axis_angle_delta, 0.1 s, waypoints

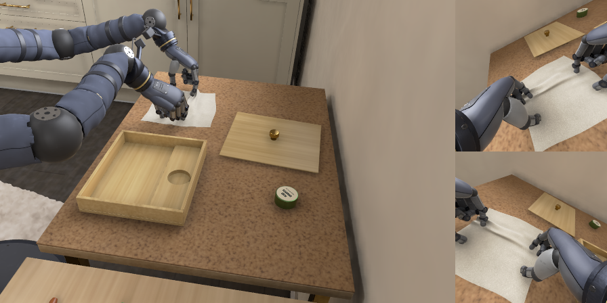R 616 183 15, 7 27 -96, 97 -25 0, 27, tips 16 18 125, 15 75 126, 6 44 74, -10 40 66, -21 39 59. L 653 325 15, -9 -26 -96, -95 31 0, 24, tips 14 -20 125, 15 -74 125, 7 -44 74, -10 -40 66, -21 -39 60. Base. Camera 619 -695 557, 14 78 -61, 99 -14 5

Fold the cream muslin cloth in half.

right position: -0.2 0.2 -0.5; rotation: -0.17 -0.71 0.69 0.5; gripper: 3.2; thumb: -0.1 -0.7 0.0; index: 0.0 -0.2 -0.1; middle: 0.0 0.0 0.1; ring: 0.0 0.0 0.1; little: 0.0 0.0 0.0
left position: -0.1 0.1 -0.4; rotation: -0.70 -0.70 0.14 0.4; gripper: 3.2; thumb: -0.2 0.8 0.1; index: 0.1 0.0 0.0; middle: 0.0 0.0 0.0; ring: 0.0 0.0 0.0; little: 0.0 0.0 0.0
base: 0.0 0.0 0.0
